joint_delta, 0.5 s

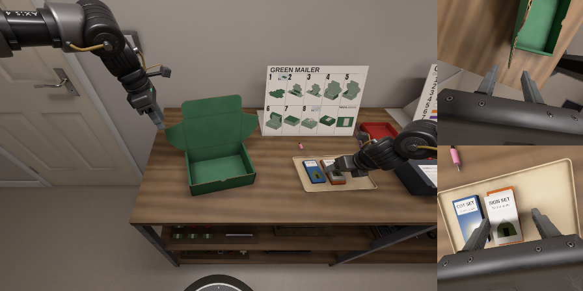R joints 93 64 -121 104 -43 -17 -59, 530 -453 37, 38 2 -93, 6 -100 0, 78. L joints 113 27 -117 88 -61 29 -102, 586 188 227, -1 -25 -97, -97 -22 7, 43. Torso joints 794. Base. Head 0 49. Camera 128 0 628, 66 0 -75, 0 -100 0

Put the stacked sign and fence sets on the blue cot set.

R488497499495512496496500 L500500500499500500500500 B500500500
